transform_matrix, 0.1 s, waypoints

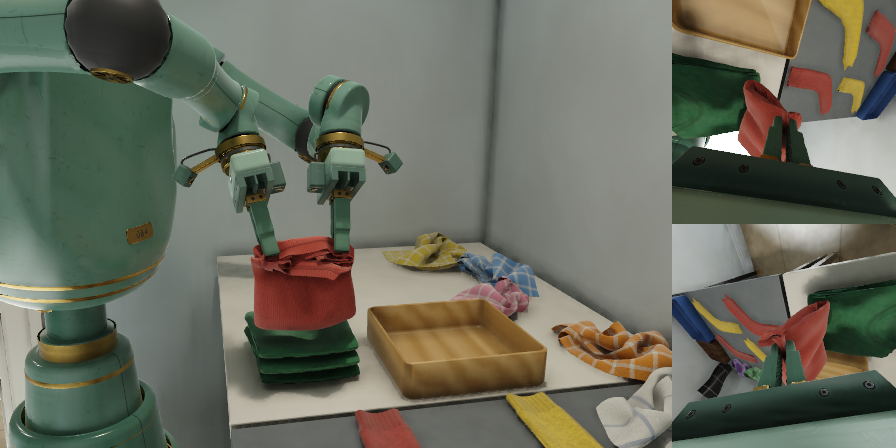R 405 -53 998, 44 -28 -85, -49 72 -49, 7. L 484 3 998, 19 -45 -87, 50 -72 48, 7. Base. Camera 774 -744 1222, -36 90 -24, 93 37 1
right matrix: -0.754 -0.492 0.436 0.405 -0.634 0.720 -0.283 -0.053 -0.174 -0.489 -0.854 0.998; gripper: 0.007
left matrix: 0.845 0.500 0.190 0.484 0.527 -0.720 -0.450 0.003 -0.088 0.481 -0.872 0.998; gripper: 0.007
base: 0.000 0.000 0.000

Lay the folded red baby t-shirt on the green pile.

right matrix: -0.742 -0.429 0.516 0.404 -0.653 0.639 -0.408 -0.050 -0.155 -0.639 -0.754 0.989; gripper: 0.004
left matrix: 0.858 0.434 0.274 0.483 0.508 -0.639 -0.577 0.006 -0.076 0.635 -0.769 0.987; gripper: 0.004
